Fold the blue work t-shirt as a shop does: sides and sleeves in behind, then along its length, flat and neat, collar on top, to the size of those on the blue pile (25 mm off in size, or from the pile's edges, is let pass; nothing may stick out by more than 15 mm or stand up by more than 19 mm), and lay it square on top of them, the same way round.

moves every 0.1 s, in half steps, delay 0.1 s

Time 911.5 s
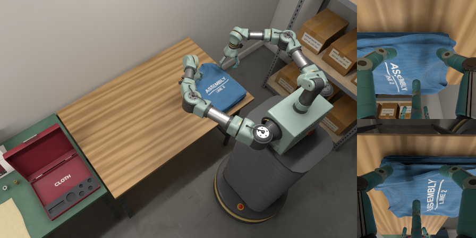C560 R591871574487598489517491402088t500447647i546526647m456526647e667803561 L537871532516598513407510536079t500548647i541476646m459476646e530805454

R503528519487500514500t500510499i481489497m519489496 L470528483518500477500
R502528512489500514500t500503500i496498500m504498500 L474526484518500477500
R505528509489500516500t500516498i487493498m513492498 L480526485520500477500
R506528503489500516500t500498500i509505501m492505501 L484526485520500475500
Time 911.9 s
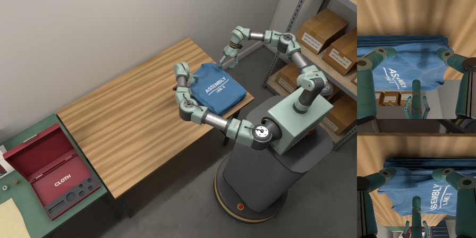C560 R591876577479596482518486403066t500454646i533519645m467519645e669809561 L532876530528593522409518538079t500548647i542476646m459476646e527812446

R508528503487500516500i508505501 L487528484523500473500
R506528501487500516500 L486526486523498473500
R506526501487502514500 L490524488520500475500
R504522499490502512500 L493522491518500479500
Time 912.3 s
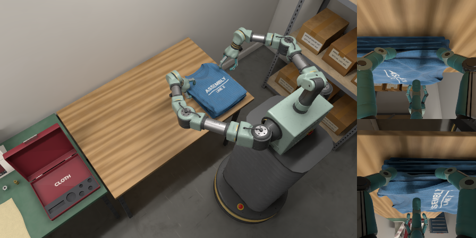C560 R591881578471592476519481404077t500453646i540523647m460523646e672816562 L530880528541585533412526540079t500548647i542476646m459476646e525820440

R503520496492500509500 L499520494513500482500
R499516496497500508500 L504516499510500488500
R493514491 L512512504508500491500
R488510486499500504500 L517508509505500495500
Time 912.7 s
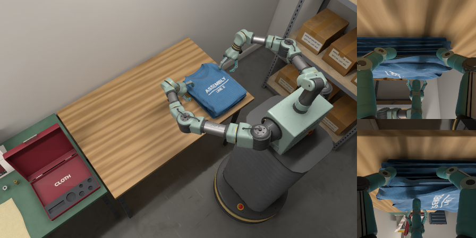C560 R591885578465589471520477405079t500452646i541524647m459524646e674820561 L529884527550576541416532543079t500548647i542476646m459476646e526826438

R487506484 L520504512
R488502486 L520502512
R492498488 L518498511
R491496490 L517496509
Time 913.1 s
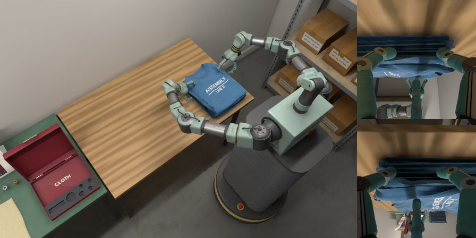C560 R589887576464588471521477405079t500452646i541524647m459524646e673822561 L531885529552574542417534544079t500548647i542476646m459476646e527828439

R493496491 L517496509
R493496491 L517496509
R495494491 L517494509
R495494491 L517494509
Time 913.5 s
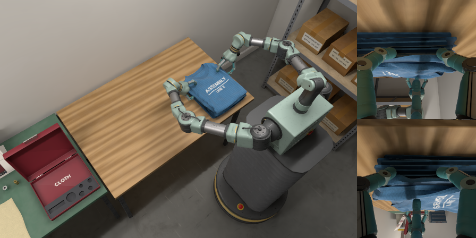C560 R587886575464588471521477405079t500452646i541524647m459524646e672822561 L534885531552574542416533544079t500548647i542476646m459476646e527829440

R497494491 L517492509
R497496493 L519492509
R499496494 L517492509
R499496496 L517492509
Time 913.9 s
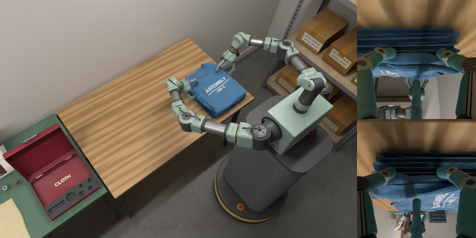C560 R586886574464588471521477405079t500452646i541524647m459524646e671822561 L536885533552574542416533544079t500548647i542476646m459476646e528829441

R501494496 L517494509
R501496496 L518496511
R501496496 L520498512
L520498512
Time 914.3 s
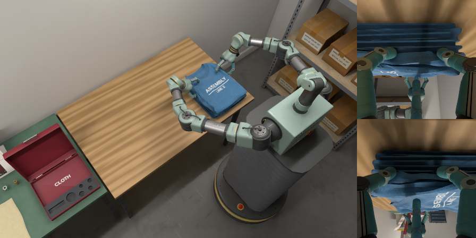C560 R586886574464588471521477405080t500452646i542524647m459524646e671821560 L538884534551575542416533543080t500548647i542477646m459476646e528828442

L521500510i499498501
L519500509
Ri498501500 L517502509i497497501
Li497498501
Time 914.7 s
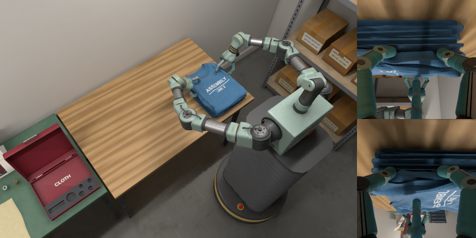C560 R586885574464589471521477405080t500452646i543524647m459524646e670821560 L540884536552575542416533544080t500548647i543477646m459476646e529828444

Ri498500500
hold
hold
Lt500501500
